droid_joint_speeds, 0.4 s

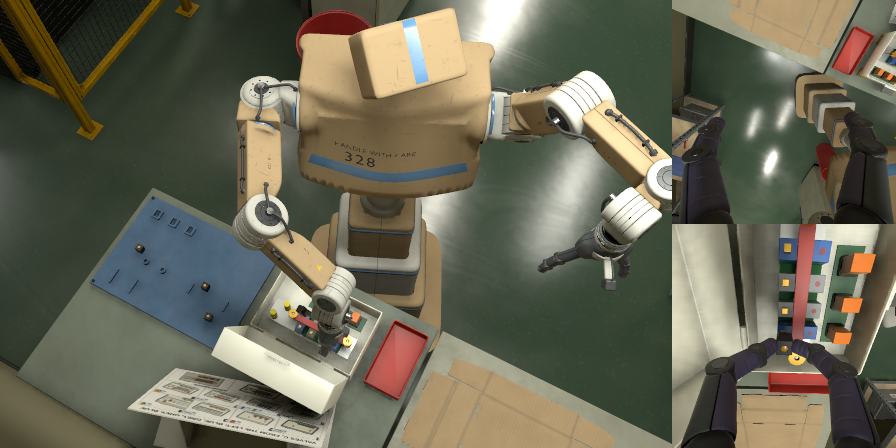R joints 95 -1 -118 67 -66 15 4, 439 -101 130, 0 0 -100, -92 40 0, 11, tips 0 -14 144, 0 14 145. L joints 155 3 141 70 85 76 -42, 378 375 517, 0 0 -100, 0 -100 0, 126, tips 0 75 146, 0 -74 147. Torso joints 650. Base. Camera 882 -37 1718, -43 -5 -90, -8 100 -1

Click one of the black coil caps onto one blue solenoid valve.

[-0.03, 0.37, 0.12, 0.80, 0.22, -0.74, 0.36, 1.00, 0.000, 0.000, 0.000, 0.000, 0.000, 0.000, 0.00, 0.00, 0.00, 0.00, 0.00, 0.00, 0.00, 0.00, 0.000, 0.000, 0.000, 0.000, 0.000, 0.000, 0.000, 0.000, 0.000, 0.000]
